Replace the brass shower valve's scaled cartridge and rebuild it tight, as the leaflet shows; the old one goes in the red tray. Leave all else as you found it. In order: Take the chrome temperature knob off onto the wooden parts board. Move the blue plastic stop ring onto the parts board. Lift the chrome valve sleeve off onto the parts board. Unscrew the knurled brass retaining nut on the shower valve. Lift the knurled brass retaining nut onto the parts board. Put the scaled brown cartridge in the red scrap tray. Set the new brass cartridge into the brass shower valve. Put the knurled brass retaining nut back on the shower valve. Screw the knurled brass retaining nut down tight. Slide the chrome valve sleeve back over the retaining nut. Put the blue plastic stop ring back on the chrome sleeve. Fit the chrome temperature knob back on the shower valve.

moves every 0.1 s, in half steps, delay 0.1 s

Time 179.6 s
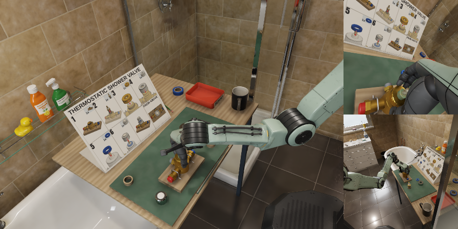C540 R490692415499600499481501598052t519520649i531591650m508592650r486548580e583652405

R502498501501522498500
hold
hold
hold
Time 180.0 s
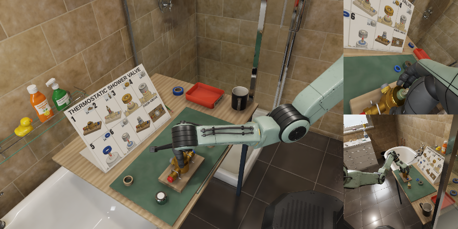C540 R491692415500600499501501600052t519520649i531591650m508592650r486548580e578646404

Rt500503500i499497500m500496500
Rt500505500i499495500m500494500
Ri500495500
R500500500t500504500i500495500m500494500
Rt500502500i500499500m500498499
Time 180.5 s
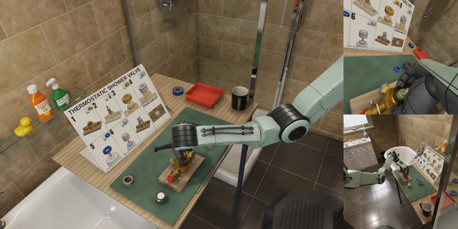C540 R491692415500600499500501600044t519524649i531587650m508587651r486548580e578646404

Rt501508499i499497499m500496498r500501498
Rt501514497i499495498m500494497r500500496
Rt501515497i499494499m500493498
Rt501515497i500492499m500492498r500500497
Rr500500497
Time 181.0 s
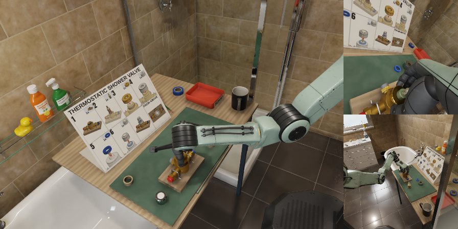C540 R491692415500600499500501600042t520526648i530587650m508587650r486548576e578646404

Rr500500497
Rr500501497
Ri499493499r500501497
R498500499500494500500
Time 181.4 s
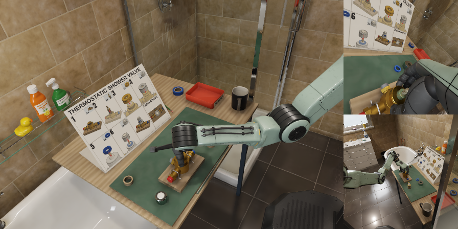C540 R491692415500600499500501600042t520526648i531586650m508586650r486549572e578646404

R500500500500484500500r500501497
R500500500500468500500
R498500499500450500500
R500500500500436500500r500501498
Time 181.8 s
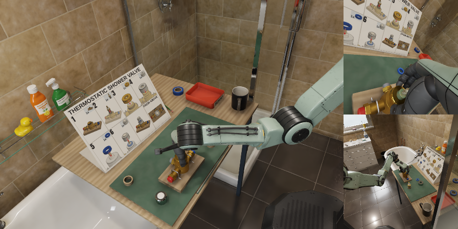C540 R491692415501600499482501598042t519526648i531586650m508586650r486550569e581650405

R500500500500426500500
R500500500500420500500
R500500500499420502500
R500500500498424501500
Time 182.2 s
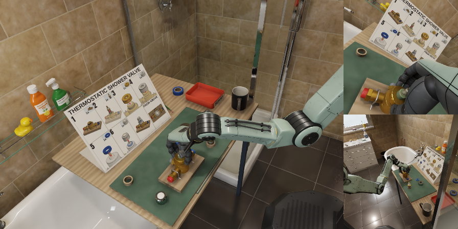C540 R490692415501600500431501572042t519526648i531586650m508586650r486551567e593660410

R500498500498426499500
R500498500500428500500
R500500500499430502500
R500498500498430501500
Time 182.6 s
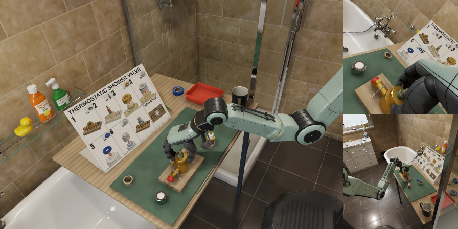C540 R490692415501600501403501524042t519525648i531586650m508586650r486551567e601665417

R500498500498428499500
R500498500500428500500
R500498500500428500500
R501498498498428499500
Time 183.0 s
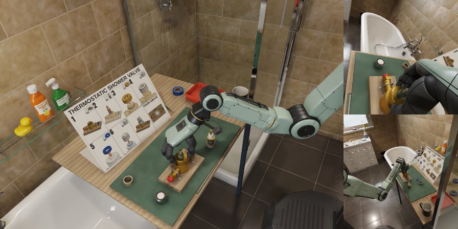C540 R490691414500600501405501469042t520525648i531586650m508586650r486551567e599664423

R500498500498428499500
R500498500498426499500
R501498498500422500500
R501498498500420500500
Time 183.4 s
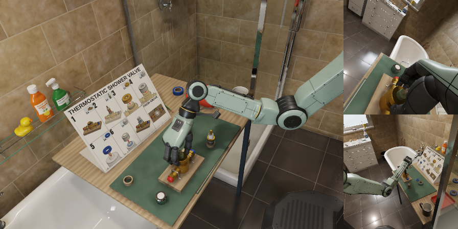C540 R490691414500600501437501422042t520525648i531586650m508586650r486551567e590658429

R500498500499424498500
R500498500499430498500
R500498500500434500500
R502498501500438500500
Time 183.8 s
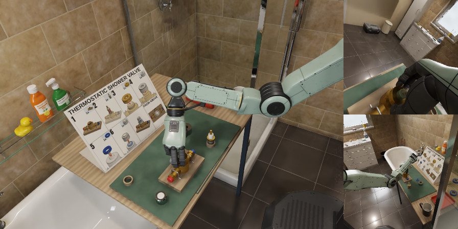C540 R491691414500600501489501401042t520525648i531586650m508586650r486551567e575645433

R502498501500446500500
R500498500500462500500
R502498501502478501500
R502498499502490501500
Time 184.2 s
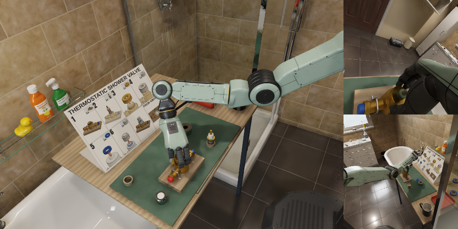C540 R491691414499600500524500403042t520525648i531586650m508586650r486551567e564631433

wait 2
Rt501509499i499496499m500496499
Rt500502500i500499500m500499500
Rt500499500i500501500m500501500
hold
Rt500500499i500501500m500501500
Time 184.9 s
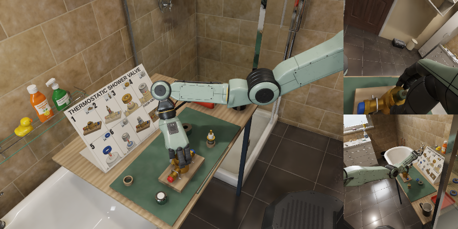C540 R491691414499600501527501404045t519523649i531587650m508587650r486551567e563630432

Rt500499500i500501500m500501500
Rt500497500i500504500m500504500
Rt500496500
Rt500498500i500503500m500503500r500499502
Rt501500500r500499506
R499500502500504500500r500498509
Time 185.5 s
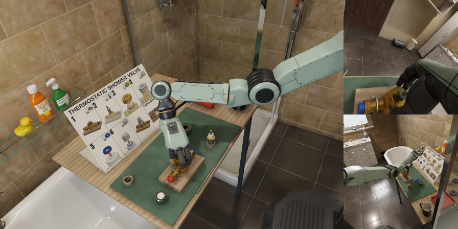C540 R491691414499600501527501404053t519519648i531591650m508591650r486551567e563630432

R499500502500516500500t500501500r500498508
R500500500500532500500r500499506
R500500500498546499500
R500500500498556499500r500500502
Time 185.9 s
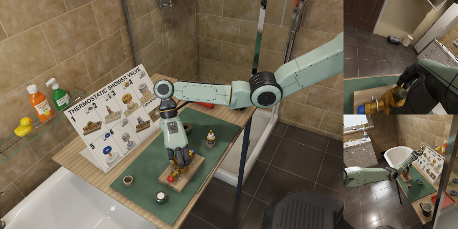C540 R491691414499600501514501401052t519520648i531591650m508591650r486548577e567635432

R500500500500564500500
R502500501500570500500
R502500501500572500500
R500502500500576500500
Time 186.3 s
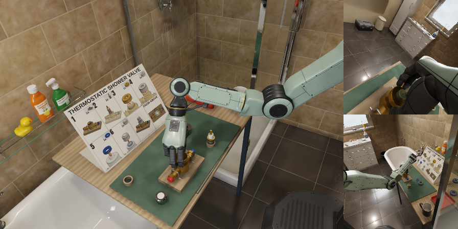C540 R491691414501600501466501406052t519520648i531591650m508591650r486548579e579649432

R501502498501578502500
R501500498501576502500
R500500500500574500500
R500502500500574500500
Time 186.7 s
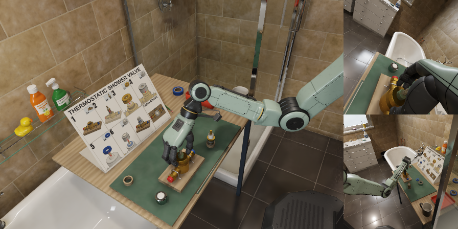C540 R490691414501600500420501441052t519520648i531591650m508591650r486548579e593660428

R500502500502572501500
R500502500502570501500
R501500498502570501500
R501500498502570499500
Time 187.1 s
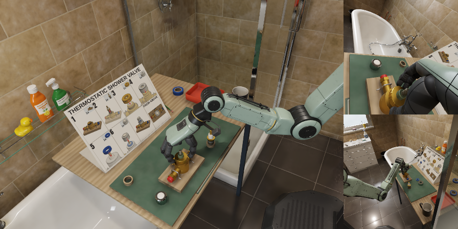C540 R490691414501600499400501492052t519520648i531591650m508591650r486548579e601665422

R498502499502570499500
R498502499502572499500
R498500499502574499500
R500500500502576499500
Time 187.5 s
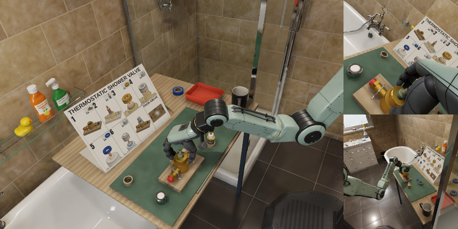C540 R490691415500600498411501546052t519520648i531591650m508591650r486548579e600664415

R500500500502576499500
R499502498503578497500
R499500498503576497500
R500498500502572499500
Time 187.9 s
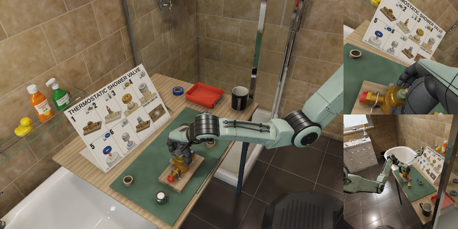C540 R490692415500600498452501588052t519520648i531591650m508591650r486548579e590658408

R500498500501562498500
R500498500501544496500
R502498501501526496500
hold
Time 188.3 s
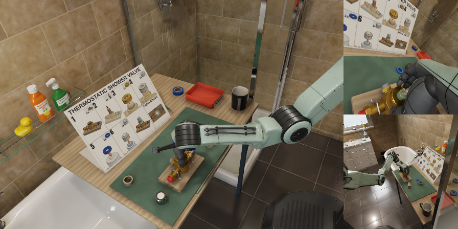C540 R490691415500600499496501600052t519520648i531591650m508591650r486548579e579648404

R500500500500502500500
hold
hold
Rt500503500i500497500m500497500
Rt500505500i500495500m500494500
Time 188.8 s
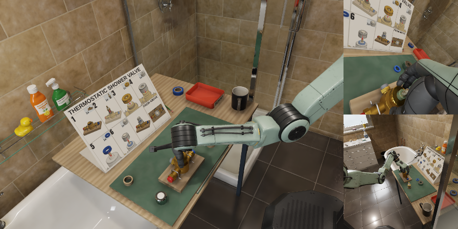C540 R491691415500600499501501600052t519520648i531591650m508591650r486548579e577646404

Ri500495500
Rt500504500i500495500m500494500
Rt500501500i500499500m500498499
Rt500506499i499497499m500496498r500500499
Rt501513498i499495499m500494498r500500496
Rt501516497i499493499m499492498
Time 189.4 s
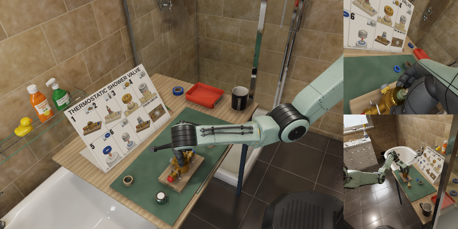C540 R491691415500600499501501600043t519524649i531586650m508586650r486548579e577646404

Rr500500496
Rt501515497i499492498m500491497r500500497
Rr500500497
Rr500501497
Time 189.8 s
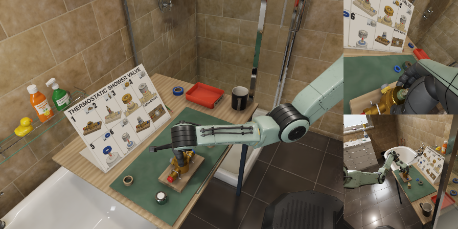C540 R491691415500600499501501600042t519525648i531586650m508586650r486548574e577646404

hold
R500498500500496500500m499492498r500501497
R500498500500486500500
R500498500500472500500r500501497
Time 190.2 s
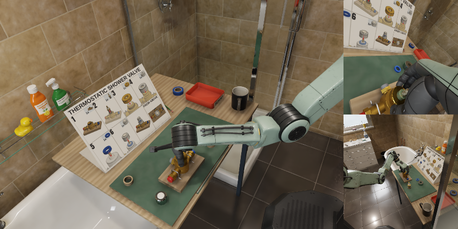C540 R491691415500600499498501600042t520525648i530586650m508586650r486550570e578646404

R500500500500454500500
R500500500500438500500
R500498500500426500500r500501499
R500498500499422502500
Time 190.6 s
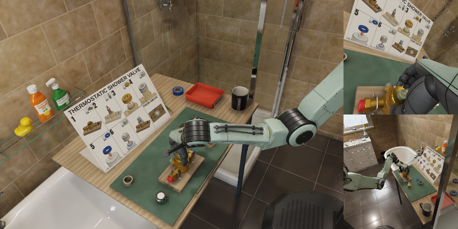C540 R490691415501600499460501592042t520525648i530586650m507586650r486551568e586654406

R502498501499422502500
R502498501499422502500
R500498500500424500500
R500498500500428500500
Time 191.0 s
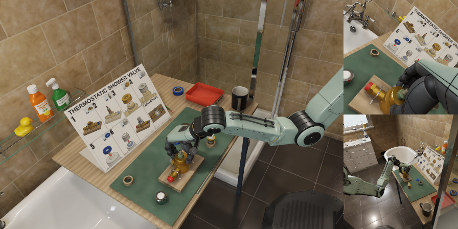C540 R490691415501600500415501552042t520525648i530586650m507586650r486551567e598663413

R500498500498430501500
R502498501498428501500
R500498500498428499500
R500498500498430499500t499515497m501492498
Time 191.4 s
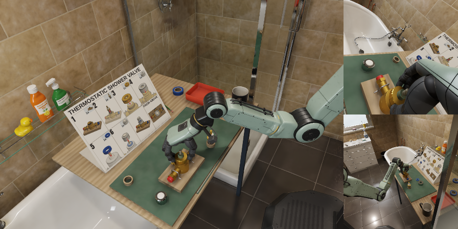C540 R490691414501600501400501499042t520525648i530586650m507586650r486551567e601665420

R500498500498430499500
R500498500498428499500
R500498500498426499500
R500498500499426498500
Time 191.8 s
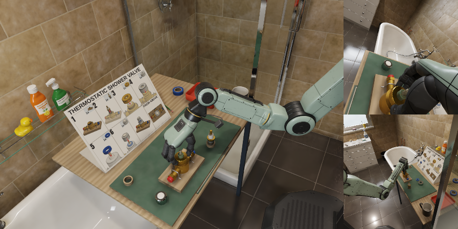C540 R490691414500600502415501447042t519525648i530585650m508586650r486551567e596662426

R500498500499424498500
R499498502499420498500
R499498502499422498500
R500498500499426498500
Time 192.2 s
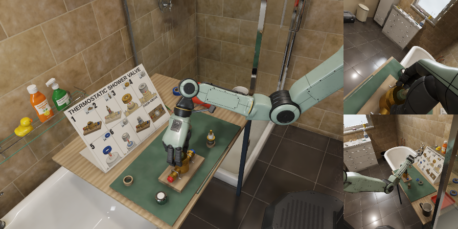C540 R491691414499600501460501409042t519525648i531585650m509586650r486551567e584653431

R500498500499428498500
R500498500501434498500
R500496500501444498500
R500496500501460498500
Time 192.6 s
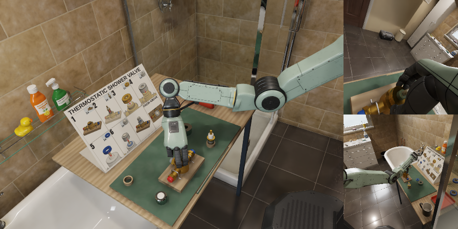C540 R491691414498600501510501401042t520525648i531585650m509586650r486551567e570639433

R500496500501474498500
hold
hold
R500498500501500498500t499514497i500493499m499493498
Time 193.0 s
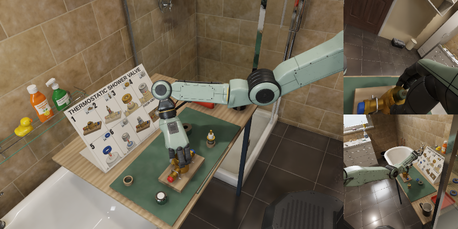C540 R491691414499600500526501404042t520525648i531586650m509586650r486551567e564631432

Rt499506499i500497500m500497499
Rt500499500i499500500m501500500
Ri499500500m500501500
Rt500499500i500501500
Rm500501500
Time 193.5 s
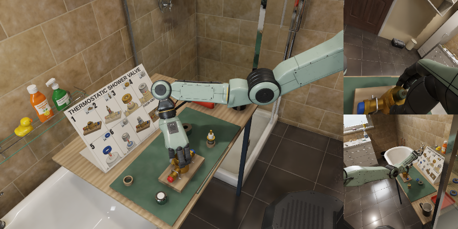C540 R491691414499600500526501404045t520523649i531587650m509587650r486551567e563630432

Rt500498500i500502500m500502500
Rt500496500i500504500m500503500
hold
Rt500499500i500502500m500503500r500498505
Rr500497507
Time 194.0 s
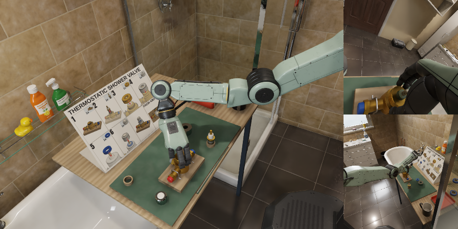C540 R491691414499600500526501404052t520520649i531591650m508590650r486551567e563630432

R500500500500508500500r500497508
R500500500500522500500m500500499r500499507
R502500501500538500500r500500505
R502500501500550500500
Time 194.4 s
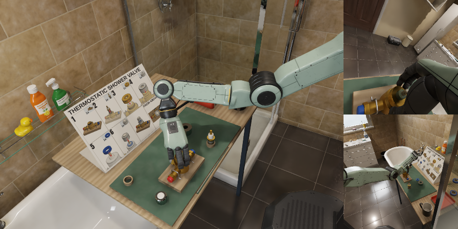C540 R491691414499600501515501401052t520520649i531591650m508592650r486548577e565633432

R502500501500560500500r500500502
R500500500500566500500
R500502500500570500500
R500502500500574500500
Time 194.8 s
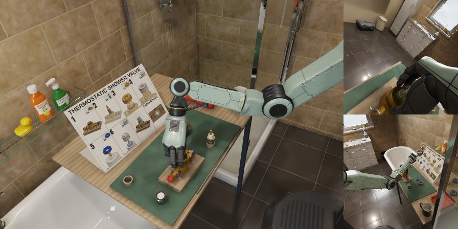C540 R491691414500600501468501405052t520520649i531591650m508592649r486548580e577647432

R502500501499578502500
R502500501499578502500
R501502498500576500500
R499502498502572501500
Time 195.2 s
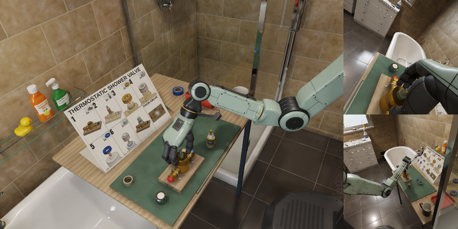C540 R490691414501600500420501440052t520520649i531591650m508592649r486548580e592659428

R500500500502572501500
R500500500502572501500
R500502500502570501500
R501502498502568501500
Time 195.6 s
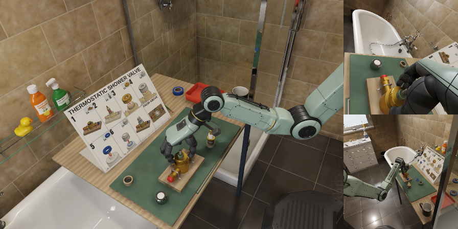C540 R490691414501600500400501491052t520520649i531591650m508592649r486548580e600665422

R499500498502570501500
R498502499502570499500
R500502500502572499500
R501500498502574499500
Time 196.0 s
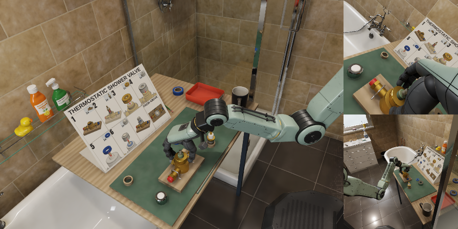C540 R490691415500600499410501544052t520520649i531591650m508592649r486548580e600665416

R501500498502576499500
R498500499502578499500
R498500499503578497500
R500500500501574496500
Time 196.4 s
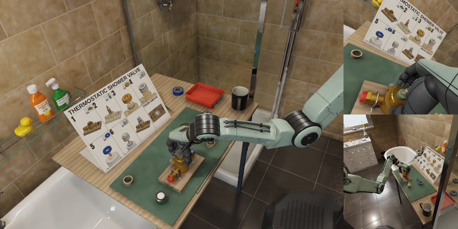C540 R490691415499600499450501587052t520520649i531591650m508592649r486548580e592659409

R501500498501570498500
R500500500502554499500
R500498500501536498500
R500498500501520498500
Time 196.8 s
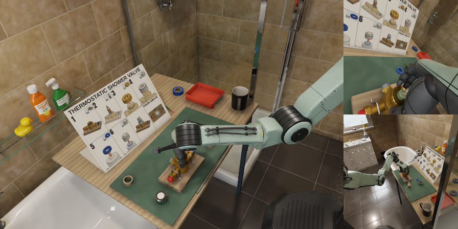C540 R491692415499600499495501600052t520520649i531591650m508592649r486548580e580649404

hold
hold
Ri500499500
Rt500504500i500495500m500496500
Rt500505500
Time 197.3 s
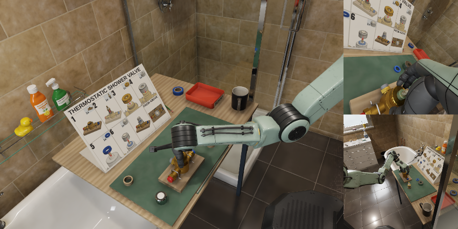C540 R491691415500600500501500600052t520520649i531591650m508592649r486548580e578646404

Ri500495500m500496500
Rt499499500i500495500m500496500
Ri500499500m500496500
Rt500505499i499497499m500499499r500500499
Rt501513498i499494498m500496498r500500497
Rt501520497i499491498m499493498r500500496
